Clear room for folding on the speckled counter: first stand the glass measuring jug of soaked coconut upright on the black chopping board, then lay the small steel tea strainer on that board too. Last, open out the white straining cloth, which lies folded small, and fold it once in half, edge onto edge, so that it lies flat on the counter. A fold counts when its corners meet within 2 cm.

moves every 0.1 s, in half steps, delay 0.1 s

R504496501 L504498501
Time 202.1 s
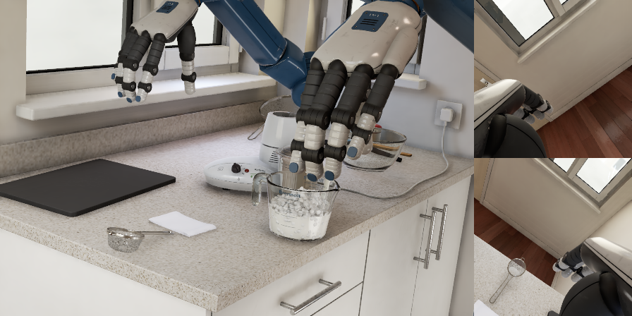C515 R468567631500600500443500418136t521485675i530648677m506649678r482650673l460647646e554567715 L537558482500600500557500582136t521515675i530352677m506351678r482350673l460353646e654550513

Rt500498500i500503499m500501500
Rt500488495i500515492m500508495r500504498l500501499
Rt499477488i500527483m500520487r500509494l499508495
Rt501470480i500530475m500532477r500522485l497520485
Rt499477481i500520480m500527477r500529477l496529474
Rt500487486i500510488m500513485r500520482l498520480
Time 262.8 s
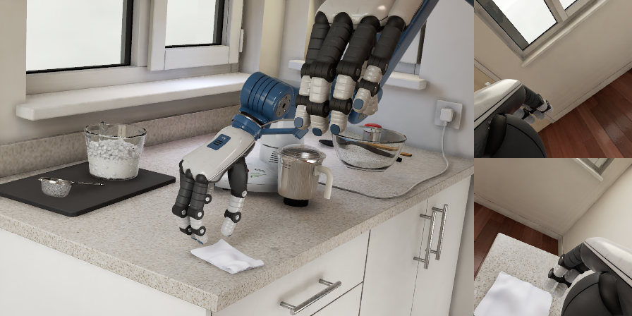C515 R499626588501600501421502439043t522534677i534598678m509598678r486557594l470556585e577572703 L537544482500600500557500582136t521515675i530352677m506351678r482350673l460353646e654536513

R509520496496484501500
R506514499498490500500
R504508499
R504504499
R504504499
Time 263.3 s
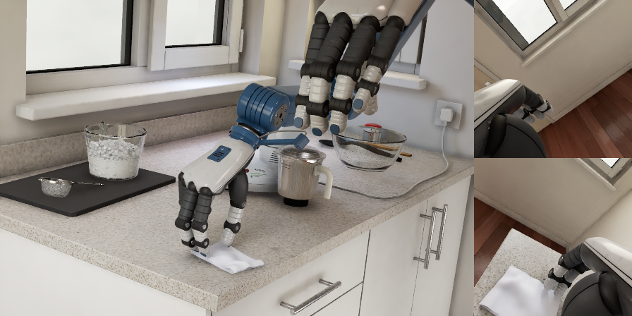C515 R500631587500600501427501431043t522534677i534598678m509598678r486557594l470556585e575570706 L537544482500600500557500582136t521515675i530352677m506351678r482350673l460353646e654536513

R502502501
R502500501
hold
hold
hold
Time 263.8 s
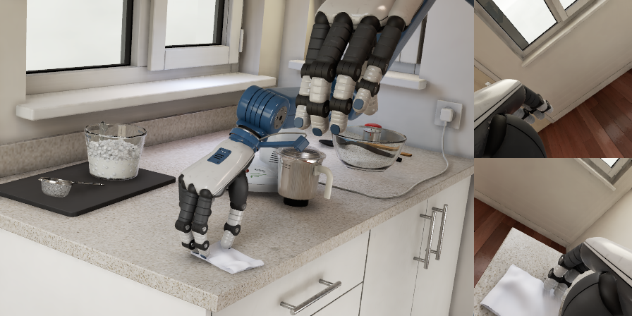C515 R500632587500600500427500432043t522534677i534598678m509598678r486557594l470556585e576570706 L537544482500600500557500582136t521515675i530352677m506351678r482350673l460353646e654536513

hold
hold
Rt500502500i500498500m500498500
Rt500505500i500496500m500495500
R504498501
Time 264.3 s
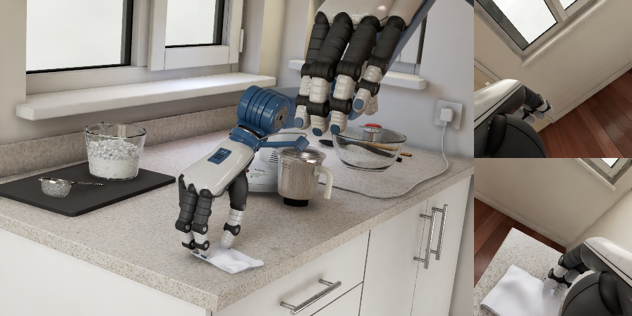C515 R500632587500600500427500432040t522536677i534597678m509597678r486557594l470556585e576570706 L537544482500600500557500582136t521515675i530352677m506351678r482350673l460353646e654536513

R507498504t500504500i500496500m500495500
R508498506t499500500i499500500m501500500
R508498506t500507498i499497499m500497499r499500498l500500498
R507496504t501515497i499494499m500493498r500500496l501500496
Rt502518495i499492498m499491497r500500496
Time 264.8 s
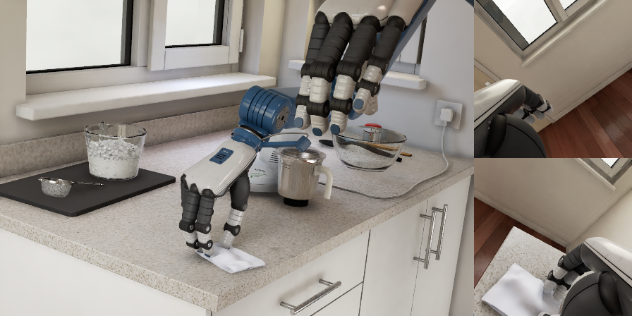C515 R501632588500600500427500432027t522544676i533592677m509591677r486557593l470556584e576570707 L537544482500600500557500582136t521515675i530352677m506351678r482350673l460353646e654536513

Rt501512497i499494499r500500496l501501496
Rt500504499i500496500m500497500r500500496l501501496
Rt499497502i501500501m500500501r500500496
Rt499495502r500501496l500501497
Ri500500501m500500501r500501496l500501497
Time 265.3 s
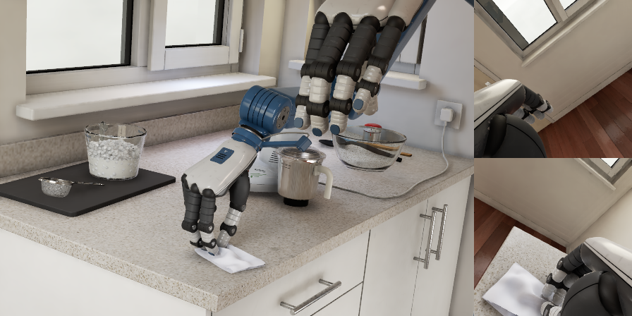C515 R501632588500600500427500432008t522556673i533585677m509584676r486557586l470557578e577570707 L537544482500600500557500582136t521515675i530352677m506351678r482350673l460353646e654536513

Rt500496501m500500501r499501496l500501497
Rt500496501i500500501m500501501r499502498l500501498
Rt500497502r499502500l500500501
Rt500497501r500501503l500499502
Rr500500504l501499503
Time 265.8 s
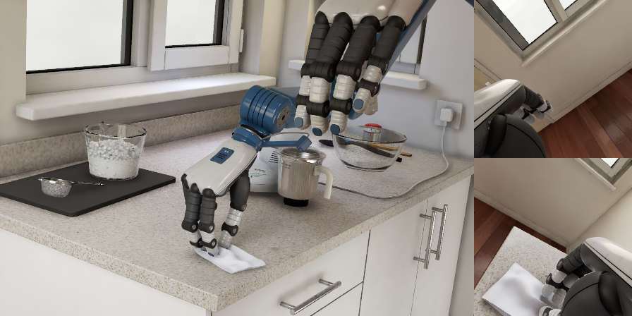C515 R501632588500600500427500432014t522550676i533586678m508585677r486559583l469558575e577570707 L537544482500600500557500582136t521515675i530352677m506351678r482350673l460353646e654536513

Rr500499504l501499504
Rm500500501r500499504
Rt500500501r500499503l500499503
Rr500500503
Rr500500502l501499502
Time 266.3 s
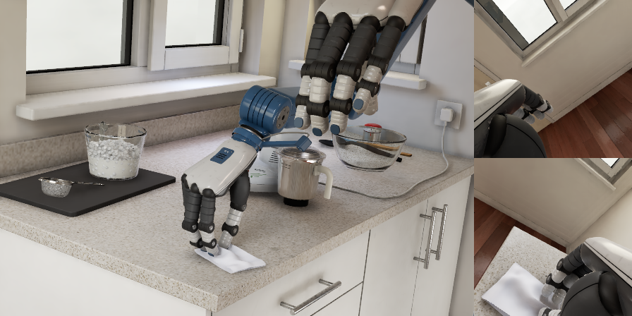C515 R501631588500600500427500432016t522548676i533586678m508585678r486558589l469556580e577570707 L537544482500600500557500582136t521515675i530352677m506351678r482350673l460353646e654536513

Rm500499500
Rr500500501
Rl500500501
Rr500500501
hold
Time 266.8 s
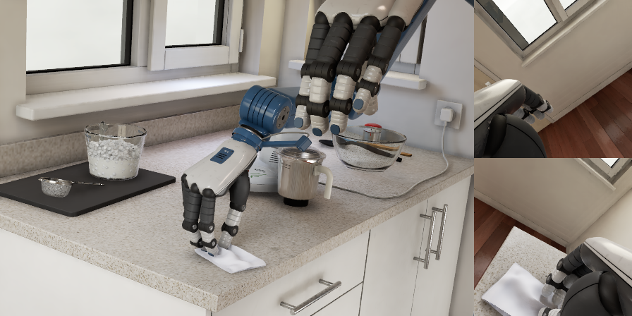C515 R501631588500600500427500432015t522548677i533586678m508584678r486558591l470556582e577570707 L537544482500600500557500582136t521515675i530352677m506351678r482350673l460353646e654536513

hold
hold
hold
hold
hold
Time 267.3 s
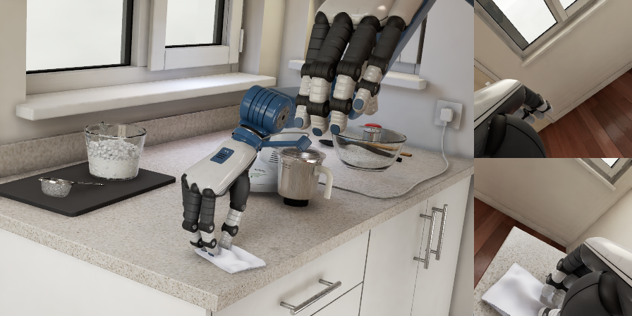C515 R501631588500600500427500432015t522548677i533586678m508584678r486558591l470556583e577570707 L537544482500600500557500582136t521515675i530352677m506351678r482350673l460353646e654536513

hold
hold
hold
hold
hold
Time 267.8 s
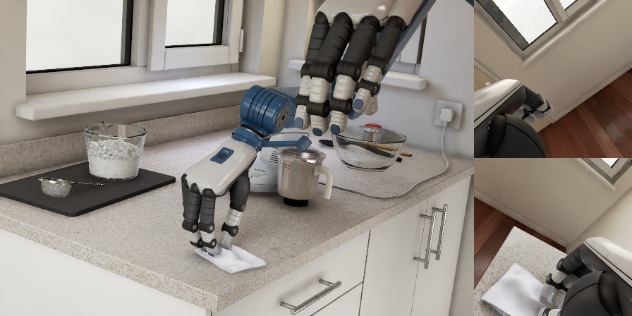C515 R501631588500600500427500432015t522548677i533586678m508584678r486558591l470556583e577570707 L537544482500600500557500582136t521515675i530352677m506351678r482350673l460353646e654536513

hold
hold
hold
hold
hold
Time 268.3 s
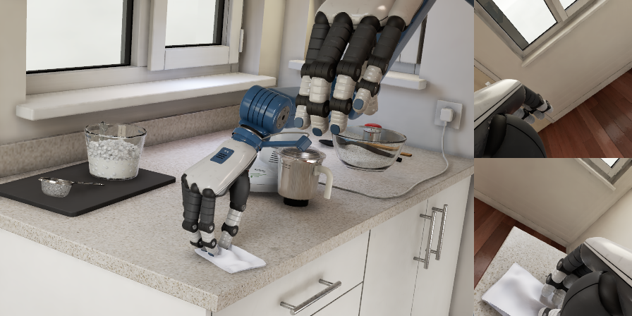C515 R501631588500600500427500432015t522548677i533586678m508584678r486558591l470556583e577570707 L537544482500600500557500582136t521515675i530352677m506351678r482350673l460353646e654536513

hold
Rr500500501
R502496501t500496500i501504500m501505500l500500501
R502492501t500490500i501509500m501510500r500500502l500500502
R502490501500502500500t500488500i500510500m500512500
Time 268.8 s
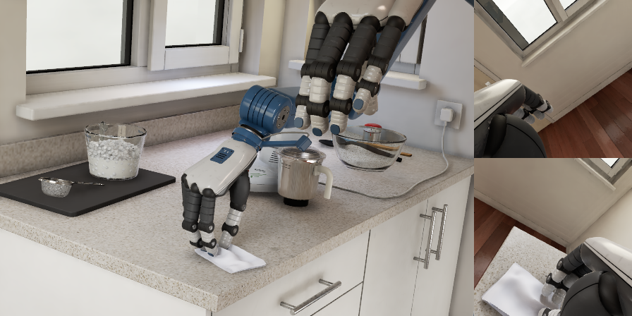C515 R501631588500600500427500432020t522546677i534588678m509587678r486558592l469555583e577570707 L537544482500600500557500582136t521515675i530352677m506351678r482350673l460353646e654536513

R502490501499512502500i500507500
R500492500497522503500l501500500
R502496500499528502500
R502498500499530504500
R502498500500520502500
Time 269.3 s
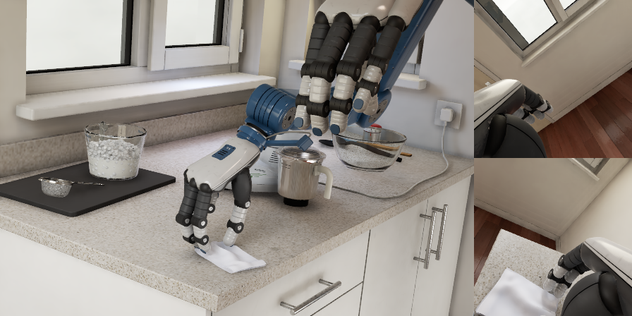C515 R500630589499600499418498442040t522536677i534597678m509597678r486558593l470555585e583574703 L537544482500600500557500582136t521515675i530352677m506351678r482350673l460353646e654536513

hold
hold
R503498503500500502500
hold
hold
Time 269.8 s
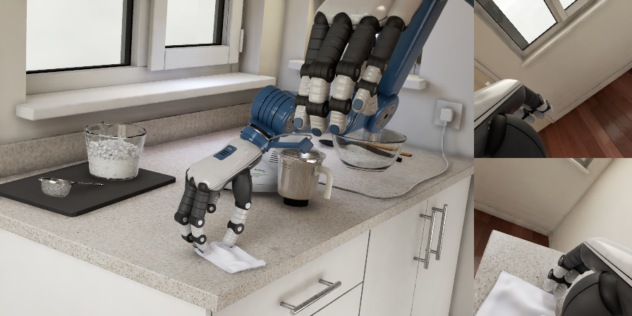C515 R500630589498600499413497450040t522536677i534597678m509597678r486558593l470555584e587577700 L537544482500600500557500582136t521515675i530352677m506351678r482350673l460353646e654536513

hold
R514500497500490500500
R520502497500482500500
R515504500500486500500
R507504502
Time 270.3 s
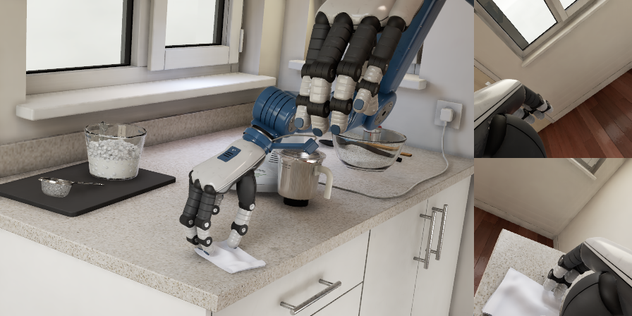C515 R502631588498600499418497443040t522536677i534597678m509597678r486558593l470555584e586575702 L537544482500600500557500582136t521515675i530352677m506351678r482350673l460353646e654536513

R504504501
R504502499
hold
hold
hold
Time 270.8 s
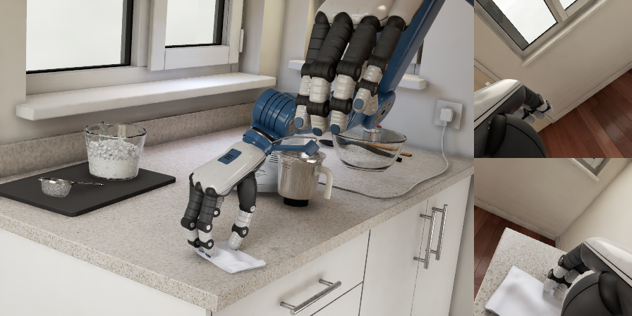C515 R503632588498600499418498442040t521536677i534597678m509597678r486558593l470555584e586575703 L537544482500600500557500582136t521515675i530352677m506351678r482350673l460353646e654536513

hold
R502498501499500502500t500502500i500498500m500499500
R502498501497500505500t500506500i500495500m500496500e499500502
Ri500495500
Rt500505500i500495500m500496500
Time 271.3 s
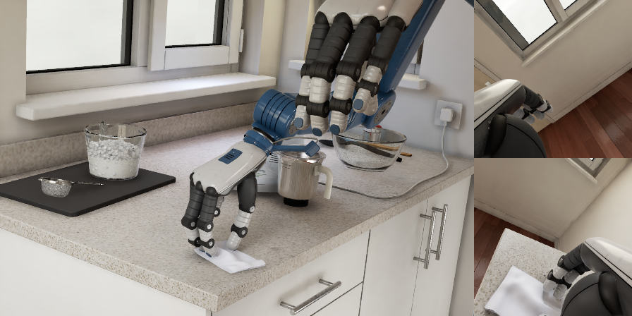C515 R503631588496600498418496442034t521539677i534594678m509594678r486558593l470555584e586575704 L537544482500600500557500582136t521515675i530352677m506351678r482350673l460353646e654536513

Rt500504500i500495500m500496500
Rm500496500
Rt500501500i500499500m500499500r500500499l500500499
Rt500502500i500499500r500500498l500500498
Rm500499500
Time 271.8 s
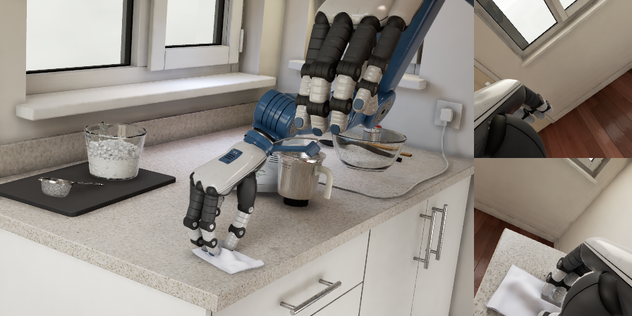C515 R503632588496600498418496442025t521543677i534588678m509590678r486558593l470555584e586575704 L537544482500600500557500582136t521515675i530352677m506351678r482350673l460353646e654536513

Rm500499500r500500498l500500498
Ri500499500
Rt500502500m500499500
Ri500499500
Ri500499500
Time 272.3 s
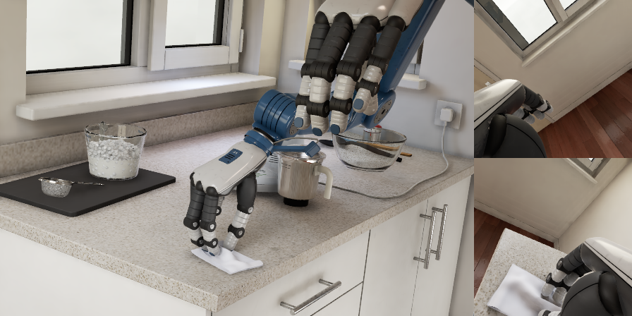C515 R503632588496600498418496442021t521546677i534587678m509589678r486557591l470556582e586575704 L537544482500600500557500582136t521515675i530352677m506351678r482350673l460353646e654536513

Ri500499500m500499500
Ri500499500
hold
Ri500499500m500499500l501500501
Rr500500501
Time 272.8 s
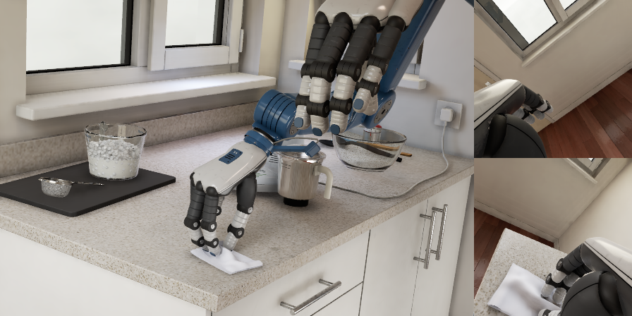C515 R503632588496600498418496442019t521546677i534585678m509588678r486557591l470556582e586575704 L537544482500600500557500582136t521515675i530352677m506351678r482350673l460353646e654536513

hold
Rt500501500
hold
hold
Ri500499500
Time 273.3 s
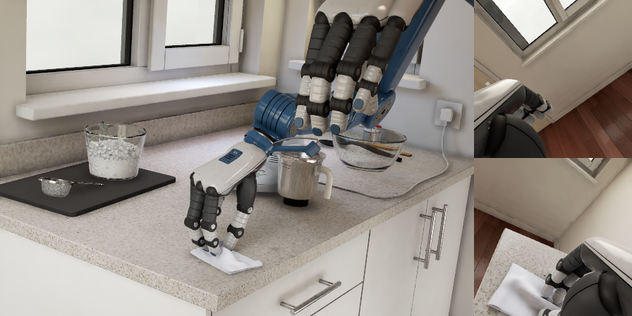C515 R503632588496600498418496442018t521547677i534585678m509587678r486557591l470555583e586575704 L537544482500600500557500582136t521515675i530352677m506351678r482350673l460353646e654536513

Rm500499500
hold
Rt500501500
hold
hold
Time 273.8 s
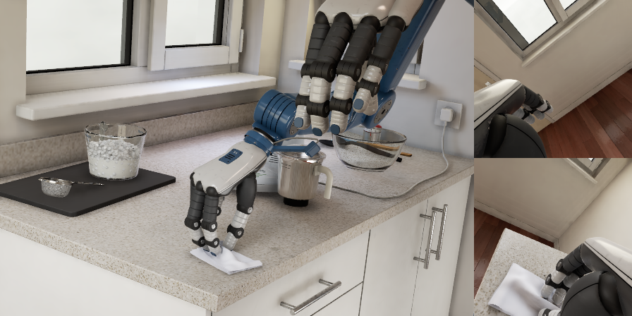C515 R503632588496600498418496442017t521547677i534584678m509586678r486557591l470555583e586575704 L537544482500600500557500582136t521515675i530352677m506351678r482350673l460353646e654536513

hold
hold
hold
Ri500499500
hold
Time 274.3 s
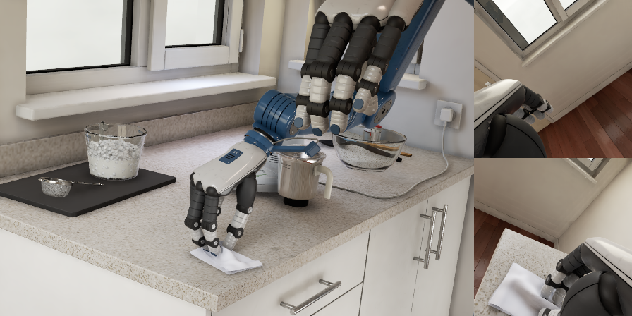C515 R503632588496600498418496442016t521548677i534584678m509586678r486557591l470555583e586575704 L537544482500600500557500582136t521515675i530352677m506351678r482350673l460353646e654536513

Rt500501500m500499500
hold
hold
hold
Rt500501500
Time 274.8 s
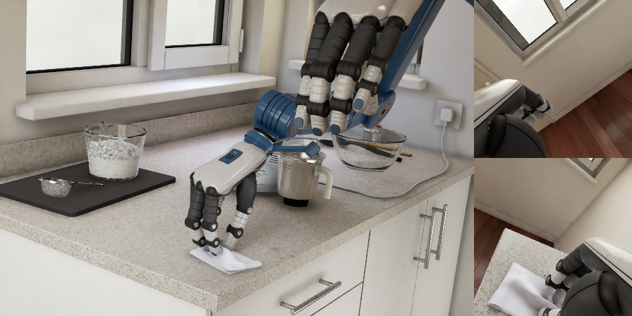C515 R503632588496600498418496442015t521548677i534583678m509585678r486557591l470555583e586575704 L537544482500600500557500582136t521515675i530352677m506351678r482350673l460353646e654536513

hold
hold
Ri500499500m500499500
hold
hold
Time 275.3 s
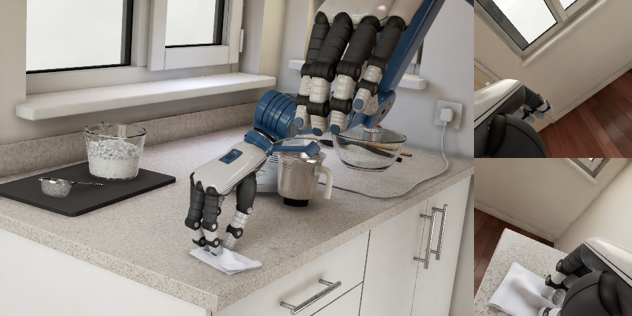C515 R503632588496600498418496442014t521549677i534582678m509585678r486557591l470555583e586575704 L537544482500600500557500582136t521515675i530352677m506351678r482350673l460353646e654536513

Rt500501500
hold
hold
hold
Ri500499500m500499500
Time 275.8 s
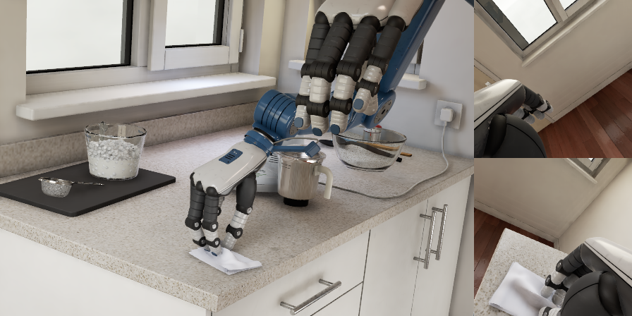C515 R503632588496600498418496442012t521550677i534582678m509585678r486557591l470555583e586575704 L537544482500600500557500582136t521515675i530352677m506351678r482350673l460353646e654536513

hold
hold
R502498500500500500500t500501500
R502496500501500498500t500504499i500498500m500498500r500500499
Rt500505498i499498499m500498499r500501497l500501497
